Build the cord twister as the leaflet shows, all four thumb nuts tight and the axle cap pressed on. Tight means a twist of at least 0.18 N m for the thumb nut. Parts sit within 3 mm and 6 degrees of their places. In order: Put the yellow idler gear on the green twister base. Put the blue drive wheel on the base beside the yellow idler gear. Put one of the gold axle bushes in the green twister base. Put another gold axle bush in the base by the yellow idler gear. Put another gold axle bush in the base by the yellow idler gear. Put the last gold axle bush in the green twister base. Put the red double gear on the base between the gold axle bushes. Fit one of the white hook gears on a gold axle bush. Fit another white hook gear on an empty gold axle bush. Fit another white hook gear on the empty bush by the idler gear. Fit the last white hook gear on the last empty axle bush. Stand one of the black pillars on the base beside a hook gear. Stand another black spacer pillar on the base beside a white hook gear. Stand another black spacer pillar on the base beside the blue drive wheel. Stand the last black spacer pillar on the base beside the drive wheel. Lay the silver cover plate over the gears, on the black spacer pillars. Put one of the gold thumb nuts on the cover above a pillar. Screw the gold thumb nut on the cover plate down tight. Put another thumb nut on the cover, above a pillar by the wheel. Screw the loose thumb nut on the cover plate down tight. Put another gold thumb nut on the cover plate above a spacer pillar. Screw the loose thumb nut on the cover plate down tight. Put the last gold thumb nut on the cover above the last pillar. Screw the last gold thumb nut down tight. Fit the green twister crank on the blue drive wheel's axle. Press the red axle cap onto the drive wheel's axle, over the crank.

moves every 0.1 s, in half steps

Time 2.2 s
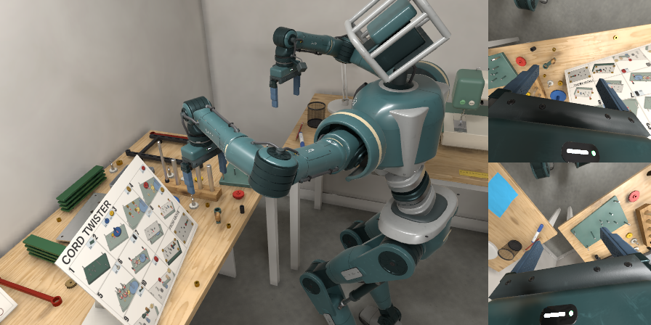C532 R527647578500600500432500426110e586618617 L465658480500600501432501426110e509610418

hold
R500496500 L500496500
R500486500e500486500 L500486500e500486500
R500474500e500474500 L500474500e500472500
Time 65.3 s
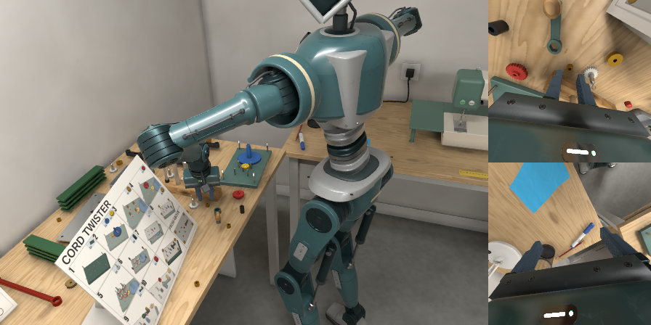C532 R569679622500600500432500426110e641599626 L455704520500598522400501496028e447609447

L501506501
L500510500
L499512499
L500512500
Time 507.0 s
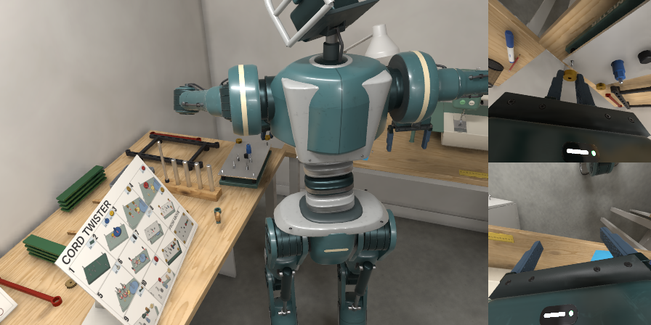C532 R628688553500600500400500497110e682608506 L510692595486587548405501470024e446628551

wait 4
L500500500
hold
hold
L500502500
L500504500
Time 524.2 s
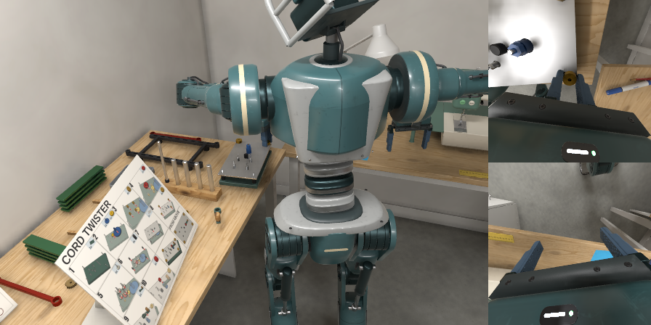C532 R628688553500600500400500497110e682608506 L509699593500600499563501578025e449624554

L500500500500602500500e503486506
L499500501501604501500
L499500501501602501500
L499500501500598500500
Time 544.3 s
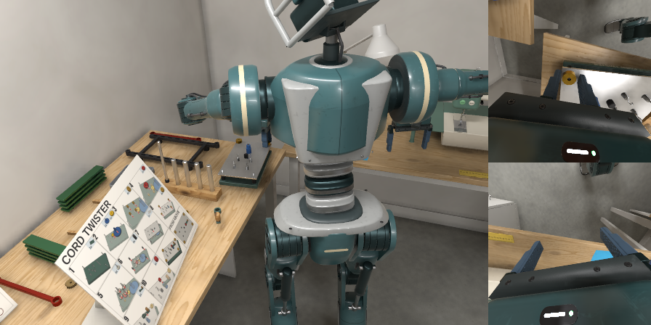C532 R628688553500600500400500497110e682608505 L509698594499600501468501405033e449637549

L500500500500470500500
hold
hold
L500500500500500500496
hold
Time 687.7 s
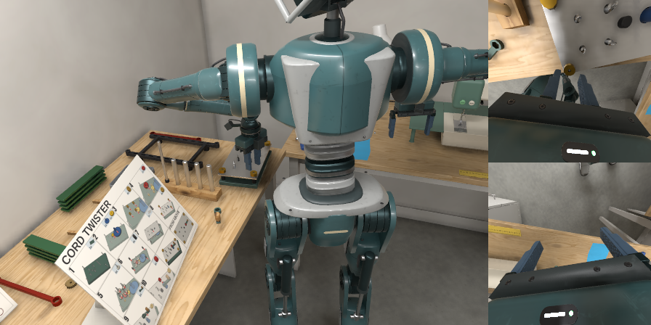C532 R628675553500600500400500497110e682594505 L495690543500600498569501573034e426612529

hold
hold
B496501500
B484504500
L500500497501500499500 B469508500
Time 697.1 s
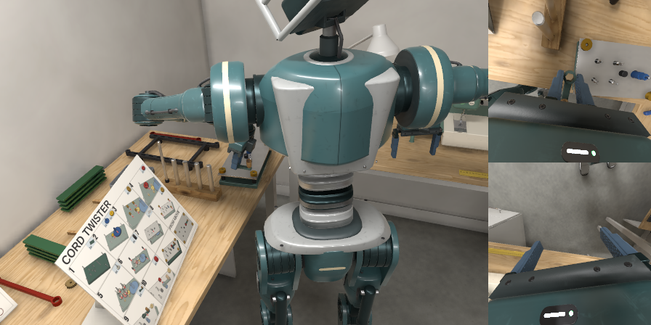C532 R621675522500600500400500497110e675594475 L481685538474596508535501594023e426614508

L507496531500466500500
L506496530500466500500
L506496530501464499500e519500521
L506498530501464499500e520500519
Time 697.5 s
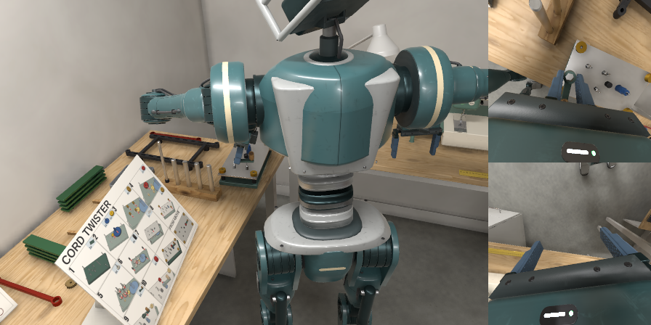C532 R621675522500600500400500497110e675595475 L483684545473596501508501600023e431616513

L507498531500466500500
L506500533500466500500
L506500530500466500500
L506498530500464500500
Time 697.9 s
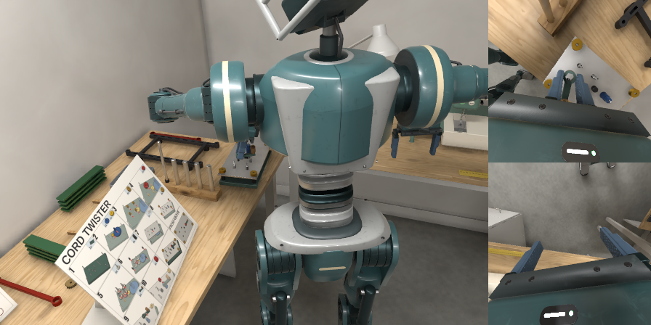C532 R621675522500600500400500497110e675594475 L484684552474596494481501598023e435617516

L507498531500464500500
L507498529501466501500
L507496529501466501500
L506498530500464500500
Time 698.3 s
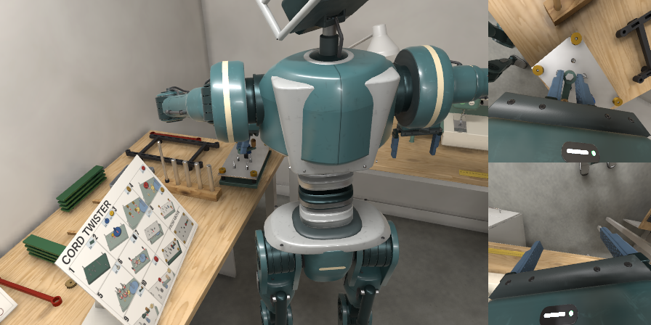C532 R621675522500600500400500497110e675594475 L486683559476596487455501589023e440618520

L507498531501464499500
L507498531501466499500
L507496531500466500500
L509496533500464500500
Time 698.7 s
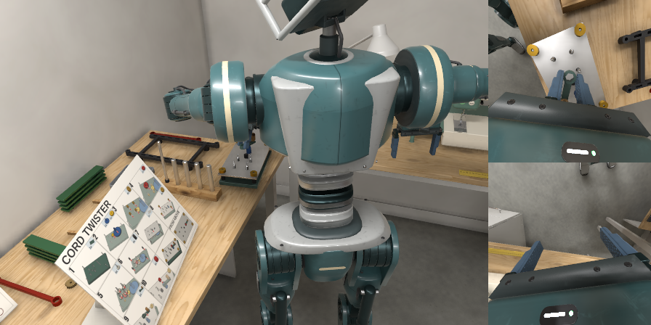C532 R621675522500600500400500497110e675594475 L487683566481596481433501574023e446619523

L509498533500464500500
L509498533500466500500
L509498533503466500500
L507498531503466500500
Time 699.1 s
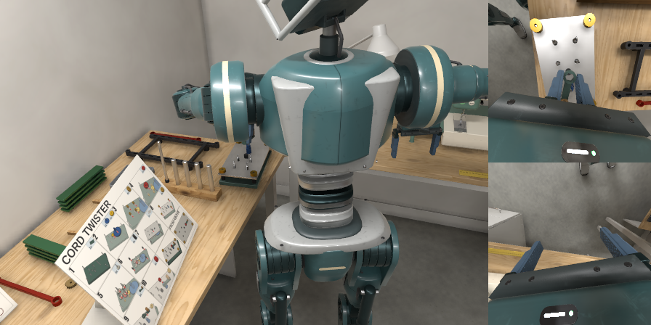C532 R621675522500600500400500497110e675594475 L489683573486596477415501553023e452619526

L506498530500468500500e525492515
L506500527500470500500
L506502524500474500500
L505504520500478500500
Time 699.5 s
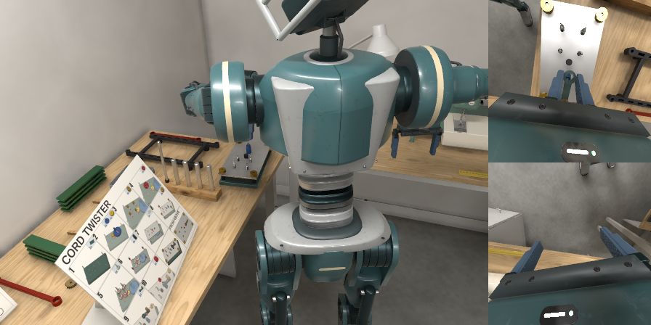C532 R621675522500600500400500497110e675594475 L491683579492596474406501534023e458619529

L502504517501480501500
L502506514501484501500
L504510510501488499500
L503510506
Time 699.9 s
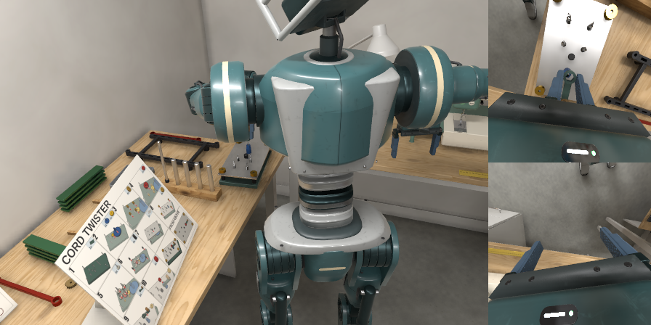C532 R621675522500600500400500497110e675594475 L491684582495596474403501523023e461619530

L501510501500498500500
hold
L500502500
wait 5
L500502500
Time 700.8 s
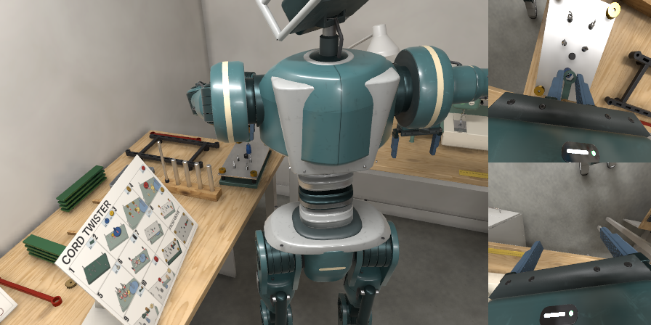C532 R621675522500600500400500497110e675594475 L491685582495596474403501522023e462619530

L501508501
L503512500500498500500
L503512500
L501510501
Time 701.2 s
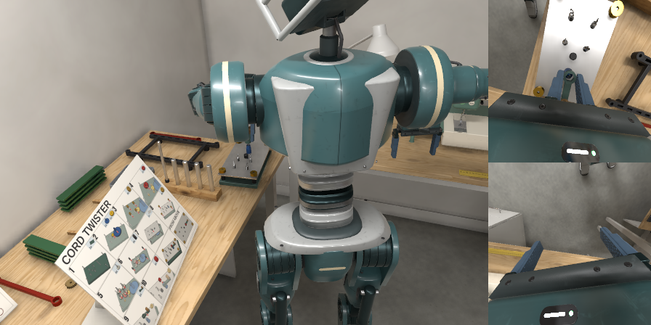C532 R621675522500600500400500497110e675594475 L492688582495596473402501521023e463620530

L501508501
L500508500
L500506500
L500504500
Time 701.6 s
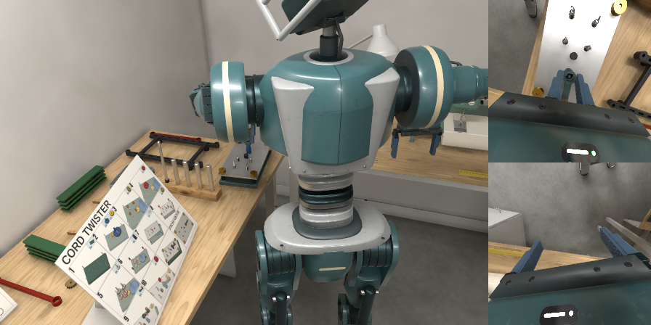C532 R621675522500600500400500497110e675594475 L492689582495596473402501521023e464621530

hold
L500502500
hold
hold
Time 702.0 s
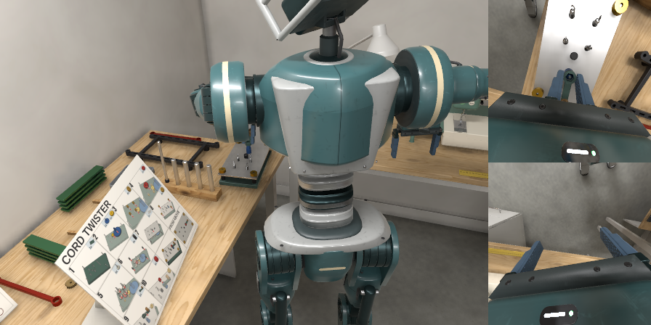C532 R621675522500600500400500497110e675594475 L492690582495596474402501522023e464621530

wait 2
L500502500
L500504500500498500500
L500504500
hold
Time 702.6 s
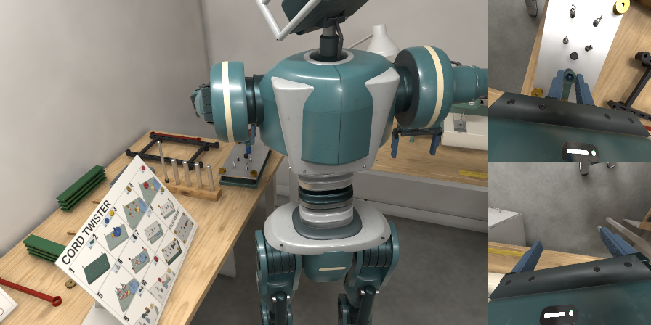C532 R621675522500600500400500497110e675594475 L492690582495596473402501521023e465621530

L501502501
L500504503
L500506500
L500506500
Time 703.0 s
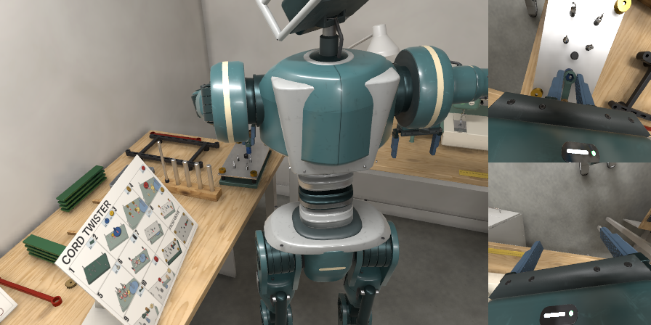C532 R621675522500600500400500497110e675594475 L492691583495596473402501521023e465622530

L500506500
L500508500
L500510500
L500508500
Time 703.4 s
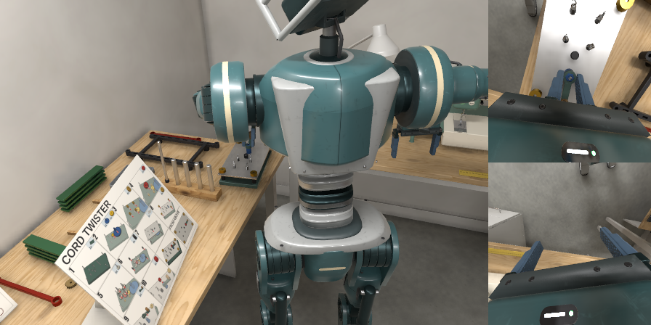C532 R621675522500600500400500497110e675594475 L492693583495596473402501521023e466622530

L500508500
L500508500
L500500500
hold
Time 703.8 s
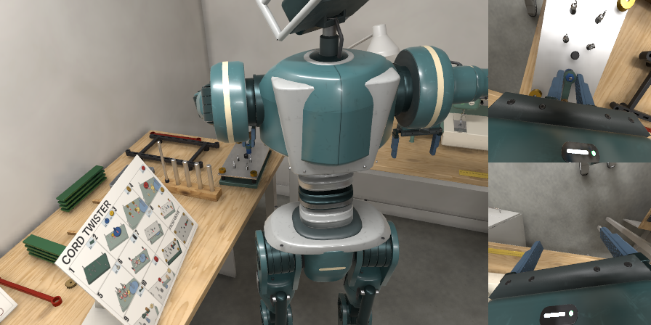C532 R621675522500600500400500497110e675594475 L492693583495596473402501521023e467622530

hold
hold
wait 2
L500500500500500500514
L500500500500500500509
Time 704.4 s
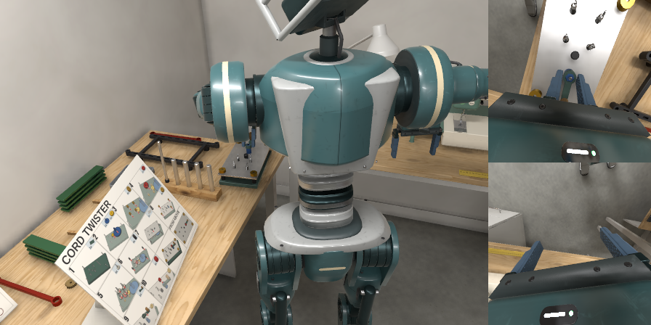C532 R621675522500600500400500497110e675594475 L492693583495596473402501521031e467622530

hold
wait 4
L500498500
L500494500
L500486500
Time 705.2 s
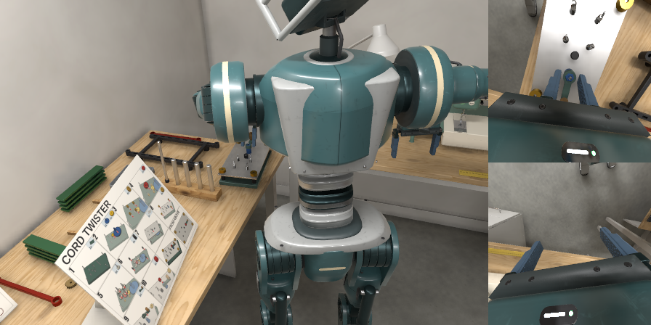C532 R621675522500600500400500497110e675594475 L492692583495596473402501521032e466622530

L501478501
L501472501
L500466500
L499466499
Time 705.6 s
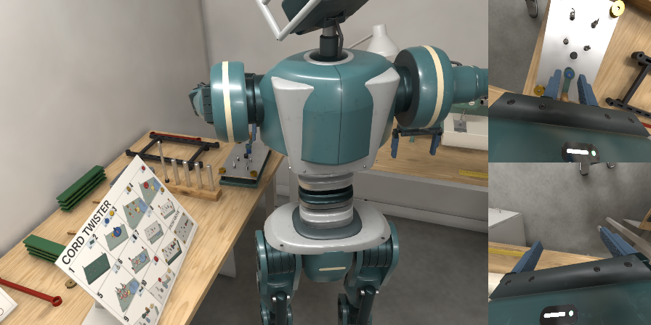C532 R621675522500600500400500497110e675594475 L492686583495596474402501521032e464620530

L501468499
L501476499
L499486501
L499494501
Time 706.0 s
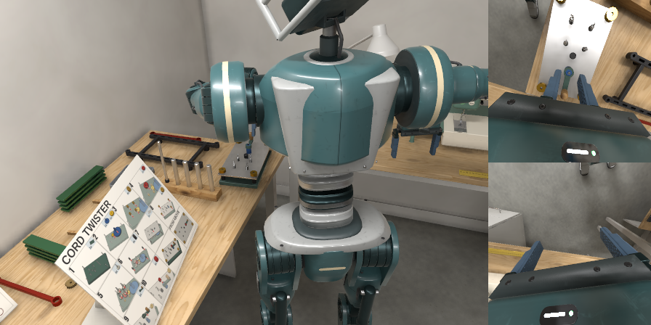C532 R621675522500600500400500497110e675594475 L492681583495596474402501521032e462618531

L500496500
hold
hold
hold
Le498488504
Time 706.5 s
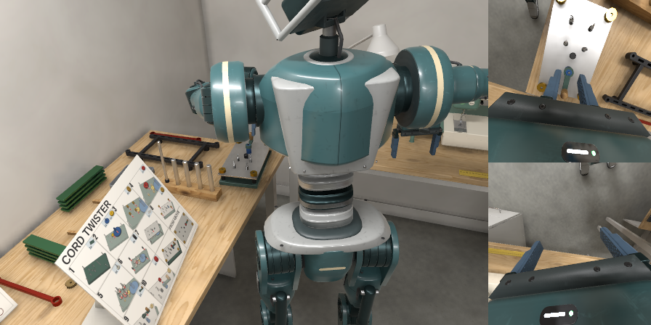C532 R621675522500600500400500497110e675594475 L492681583495596473402501521032e462618531

Le497476508
L500500500e495468510
Le498468510
Le500466511
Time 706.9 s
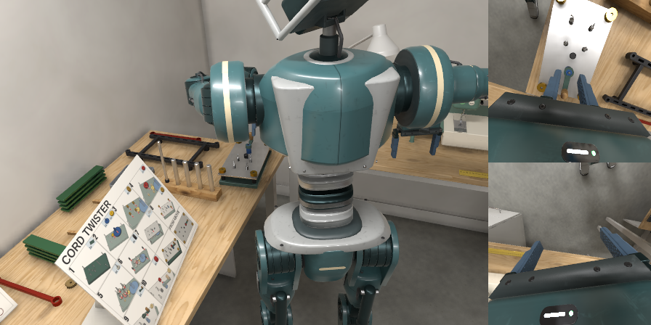C532 R621675522500600500400500497110e675594475 L492681583495596473402501521032e461612532

Le501466510
Le504468510
Le507466510
Le508468509
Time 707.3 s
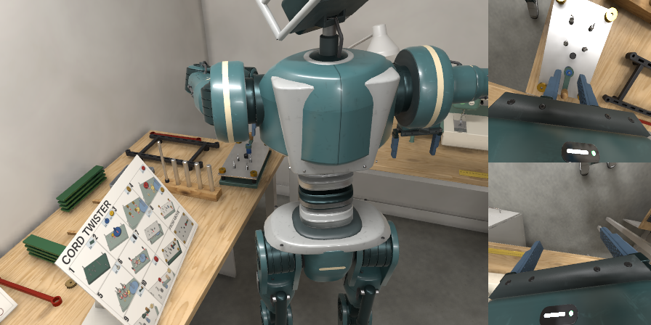C532 R621675522500600500400500497110e675594475 L492681583495596473402501521032e462604534

Le511468509
Le512472508
hold
hold
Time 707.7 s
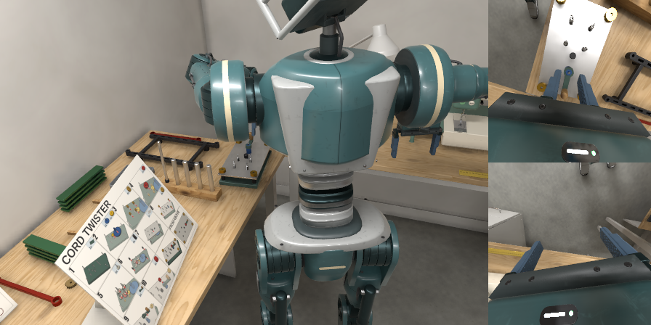C532 R621675522500600500400500497110e675594475 L492681583495596473402501521032e464599536

L500502500
hold
hold
L493500501500502500495
L484500501501504499500
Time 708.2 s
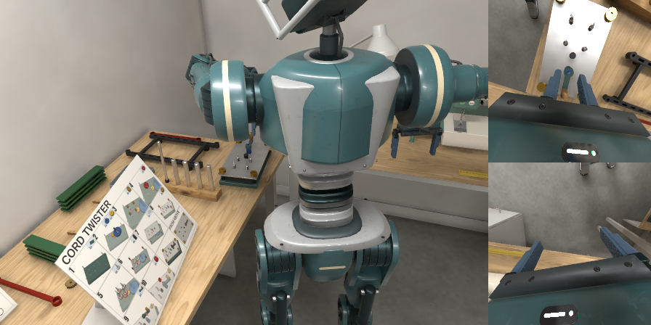C532 R621675522500600500400500497110e675594475 L492681583495596473402501521032e464599536

L472500502504506499500
L460498504504510499500
L444498508504512499500
L437500509507514499500e462490489
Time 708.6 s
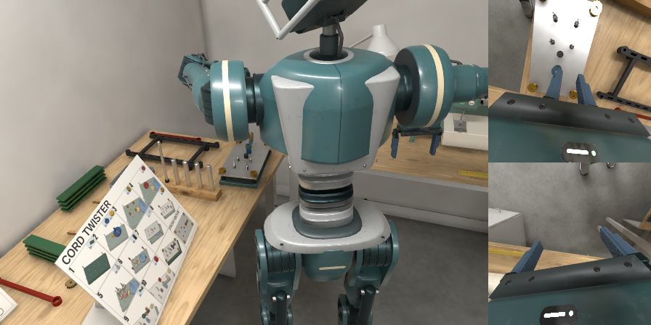C532 R621675522500600500400500497110e675594475 L483681584494597477404501528027e457598534

L432502511509516498500e460490486
L429500511509516498500e460492483
L427500510509516498500e461492481
L426502508507516496500
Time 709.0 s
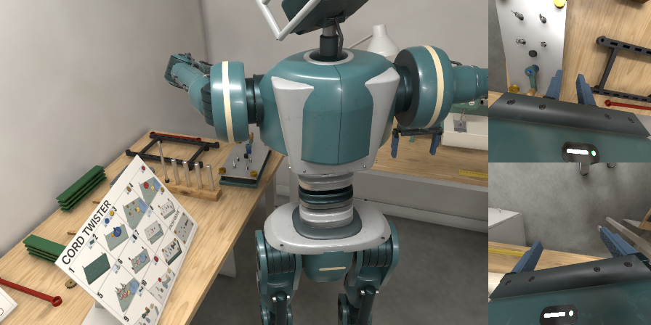C532 R621674522500600500400500497110e675594475 L467681586494599484408501540027e449596530

L428504507507516496500
L429502508507516496500
L426502508507518496500
L425504510507518496500
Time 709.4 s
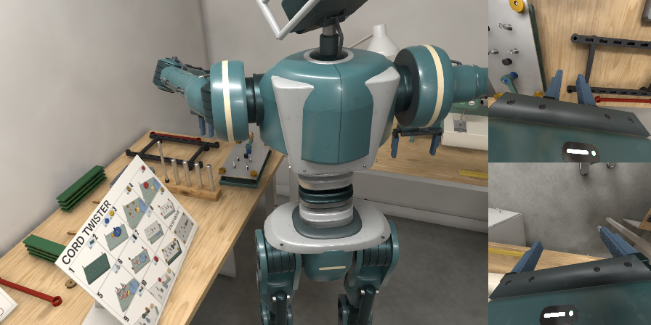C532 R621675522500600500400500497110e675594475 L451682588496599490414501551027e441597526

L426502511507516496500
L426498511507516496500
L426498511507516496500e486504488
L426500508509516495500e488506492
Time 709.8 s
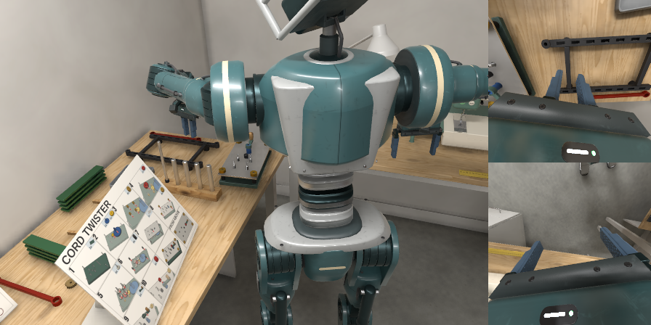C532 R621675522500600500400500497110e675594475 L435682590498600496421501562027e437599523

L429500500509518495500
L433504486506520495500
L442508469504522496500
L447512454504522496500
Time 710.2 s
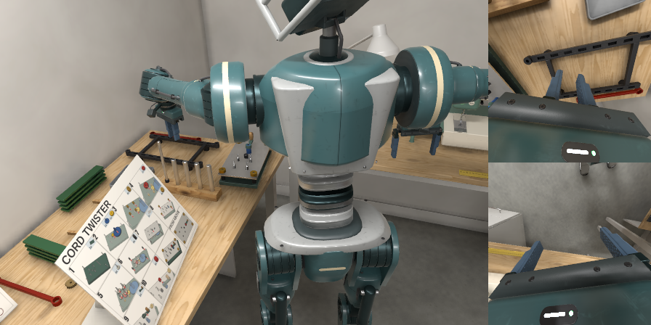C532 R621675522500600500400500497110e675595474 L420683587502600500432501573027e431601518

L454514450504522496500
L455516449504522496500
L455514449503522494500
L455512449503522494500
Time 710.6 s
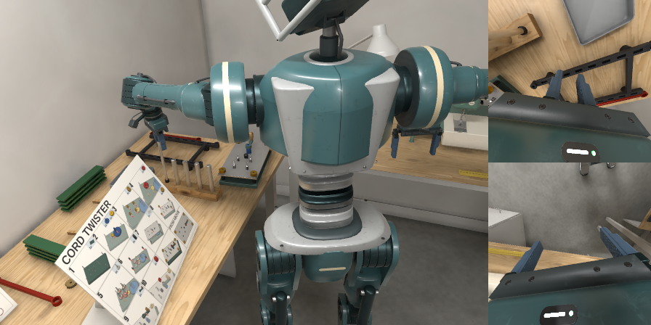C532 R621675522500600500400500497110e675595474 L409686575506600503445501584027e421601507

L457512447503522494500
L457512444502522496500e475496461
L454512444502522496500
L456514443503522494500
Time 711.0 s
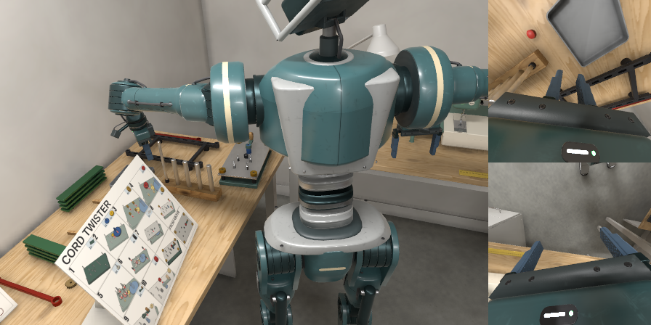C532 R621675522500600500400500497110e675595474 L399688563510599503461501592027e415601498

L466518442502520493500
L480520440500518494500
L504522439500512497500
L525524439
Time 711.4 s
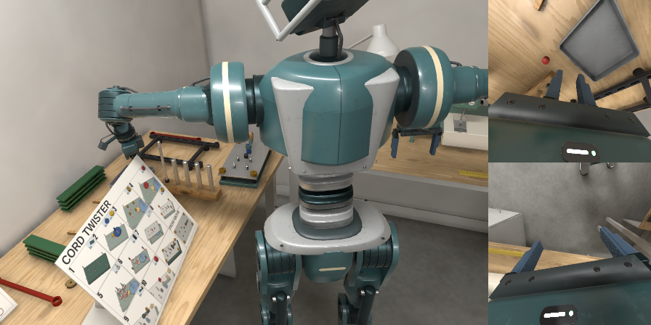C532 R621675522500600500400500497110e675595474 L395693550514599503473501596027e411601488

L538526444500502500500
L539528451
L528532466
L516534479
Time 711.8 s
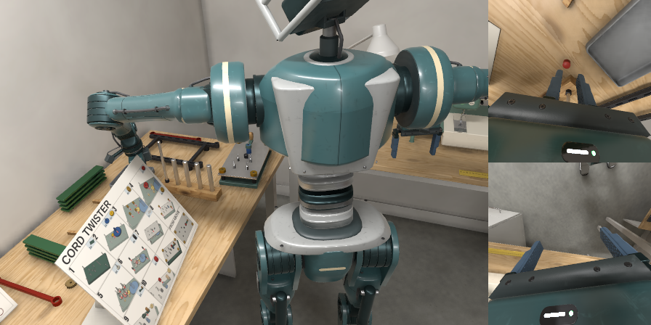C532 R621675522500600500400500497110e675595474 L403699539514599503474501597027e408600479

L507528490
L502520496
L500510500
hold
